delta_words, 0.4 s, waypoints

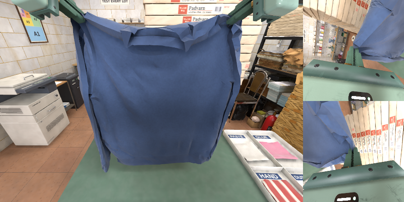R 220 -49 401, -20 42 88, -1 -90 43, 3. L -186 -50 379, 22 44 87, 6 88 -47, 3. Base. Head 0 27. Camera 1503, 0 46 89, 100 0 0

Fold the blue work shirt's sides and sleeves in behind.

R right 19 down 5 away 32 tipaway 1 cw 1 tipright 2 close 2 L right 29 down 2 near 34 tipnear 6 ccw 2 tipright 9 close 2 B500500500
